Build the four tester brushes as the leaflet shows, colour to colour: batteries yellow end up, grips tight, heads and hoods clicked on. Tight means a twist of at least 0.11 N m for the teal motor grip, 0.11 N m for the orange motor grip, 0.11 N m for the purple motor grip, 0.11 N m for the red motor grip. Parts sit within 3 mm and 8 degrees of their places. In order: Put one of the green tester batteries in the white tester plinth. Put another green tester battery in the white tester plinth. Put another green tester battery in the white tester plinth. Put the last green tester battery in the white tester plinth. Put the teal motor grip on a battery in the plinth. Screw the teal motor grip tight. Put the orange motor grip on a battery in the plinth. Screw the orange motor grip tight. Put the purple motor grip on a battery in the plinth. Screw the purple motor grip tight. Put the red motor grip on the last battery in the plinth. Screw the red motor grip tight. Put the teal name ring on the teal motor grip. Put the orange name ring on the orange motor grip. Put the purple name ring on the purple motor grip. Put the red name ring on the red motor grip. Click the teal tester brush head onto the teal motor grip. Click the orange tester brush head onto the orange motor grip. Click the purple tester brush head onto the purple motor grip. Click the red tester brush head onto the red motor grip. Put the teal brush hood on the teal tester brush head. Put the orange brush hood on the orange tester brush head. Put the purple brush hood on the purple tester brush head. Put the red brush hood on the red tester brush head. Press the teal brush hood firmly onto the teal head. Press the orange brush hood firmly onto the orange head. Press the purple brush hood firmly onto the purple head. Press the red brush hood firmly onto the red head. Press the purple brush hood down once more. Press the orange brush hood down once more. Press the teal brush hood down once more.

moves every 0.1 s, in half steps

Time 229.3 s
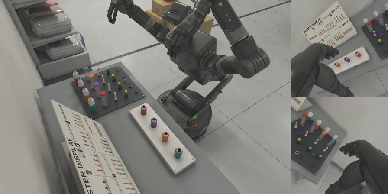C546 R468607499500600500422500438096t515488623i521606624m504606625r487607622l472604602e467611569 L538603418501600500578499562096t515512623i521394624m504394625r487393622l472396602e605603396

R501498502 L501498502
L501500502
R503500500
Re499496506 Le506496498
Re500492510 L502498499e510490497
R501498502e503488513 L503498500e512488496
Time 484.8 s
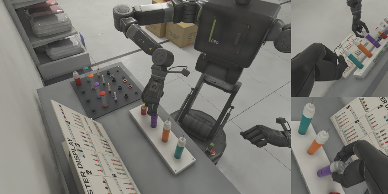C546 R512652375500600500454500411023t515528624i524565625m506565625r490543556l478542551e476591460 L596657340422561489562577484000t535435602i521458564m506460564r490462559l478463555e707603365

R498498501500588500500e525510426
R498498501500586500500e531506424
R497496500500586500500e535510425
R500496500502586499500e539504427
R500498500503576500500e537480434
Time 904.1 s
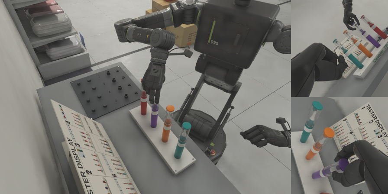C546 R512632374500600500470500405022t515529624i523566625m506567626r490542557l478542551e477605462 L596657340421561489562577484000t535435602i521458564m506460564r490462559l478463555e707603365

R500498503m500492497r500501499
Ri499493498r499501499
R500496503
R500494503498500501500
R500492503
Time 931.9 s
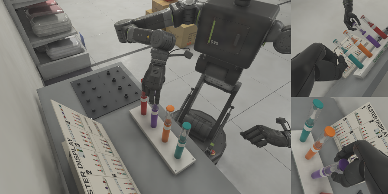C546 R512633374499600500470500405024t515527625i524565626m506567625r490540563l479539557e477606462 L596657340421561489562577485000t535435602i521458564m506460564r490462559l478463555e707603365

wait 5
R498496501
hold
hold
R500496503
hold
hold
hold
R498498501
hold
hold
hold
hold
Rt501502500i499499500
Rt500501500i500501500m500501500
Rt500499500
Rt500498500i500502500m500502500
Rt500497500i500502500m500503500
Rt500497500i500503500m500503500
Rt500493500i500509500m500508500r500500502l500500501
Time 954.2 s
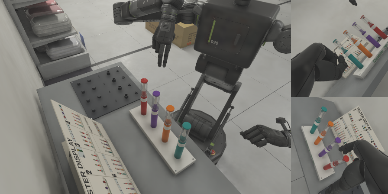C546 R522608411499600499470499405096t515488623i524605625m506606625r490540566l479539560e473593480 L596657340421561489562577484000t535435602i521458564m506460564r490462559l478463555e707603365

R496500508
hold
hold
R500498500
hold
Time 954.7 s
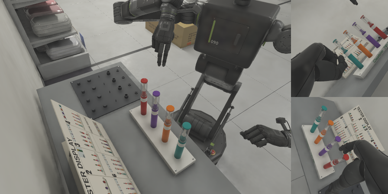C546 R521608412499600500470500405096t515488623i524606624m506606625r490540566l479539560e473593482 L596657340421561489562577484000t535435602i521458564m506460564r490462559l478463555e707603365

Lt499506506i499505512m500501504r500500501
Lt498523517i500500539m499500522r500505511l501502503
Lt493550523i501471558m499474552r499491545l501503526
Lt484562515i504434546m499441554r497454561l498480549
Lt484548504i501440520m499443534r498435546l493440544
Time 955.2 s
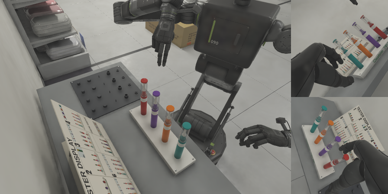C546 R521608412499600500470500405096t515488623i524606624m506606625r490540566l479539560e473593481 L596657340422561489562577484059t524492627i522414628m505422624r488438618l477456597e707603365

Lt488529497i500465499m499465508r499442515l491434519
Lt494513496m500482499l497457497
Lt497506498m500490499r500488498
Ll501495497
hold
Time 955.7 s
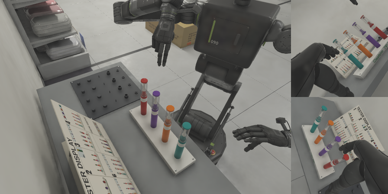C546 R521608412499600500470500405096t515488623i524606624m506606625r490540566l479539560e473593481 L596657340421561489562577484096t515512623i521395624m504394625r488394622l472398603e707603365

hold
Ll501500500
hold
hold
hold
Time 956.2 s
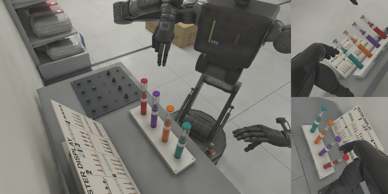C546 R521608412499600500470500405096t515488623i524606624m506606625r490540566l479539560e473593481 L596657340421561489562577484096t515512623i521395624m504394625r488394622l473397603e707603365

hold
hold
hold
hold
hold
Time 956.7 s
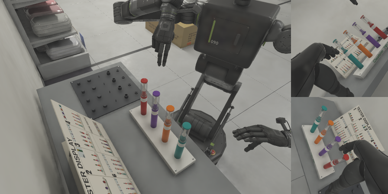C546 R521608412499600500470500405096t515488623i524606624m506606625r490540566l479539560e473593481 L596657340422561489562577484096t515512623i521395624m504394625r488394622l473397603e707603365

done
